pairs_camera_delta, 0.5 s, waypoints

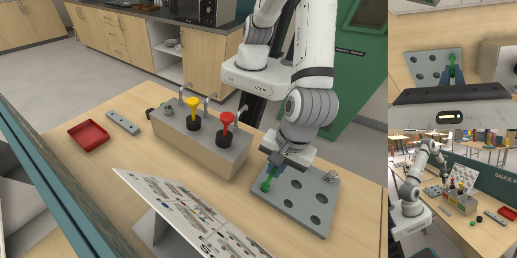R 225 118 487, 2 72 70, -78 -43 46, 11. Base. Camera 556, -2 -72 -70

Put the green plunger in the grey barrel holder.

position x=+2 y=+11 z=+8 rotation rx=+0.2 ry=+0.0 rz=-0.2 grip=-11 | base forward=+0 left=+0 turn_left=+0.0
